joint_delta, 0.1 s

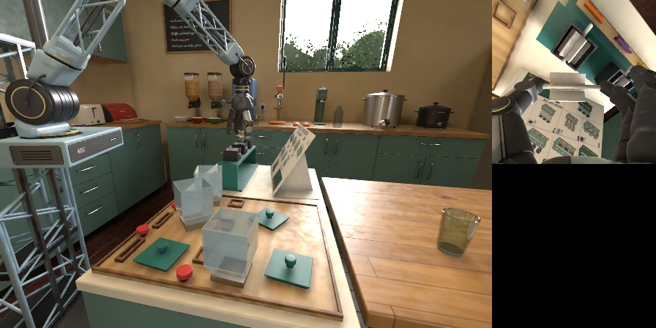R joints -1 33 23 99 -14 50 -80, 702 221 242, 1 3 -100, -33 94 2, 88, tips 0 -60 176, 30 95 176, 0 52 178, -30 95 176. Torso joints 495. Base. Camera 651 -780 394, 7 96 -28, 100 -7 1

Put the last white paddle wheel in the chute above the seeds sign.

R477521524463480526452485t500509500i500500500m500487499r500500500
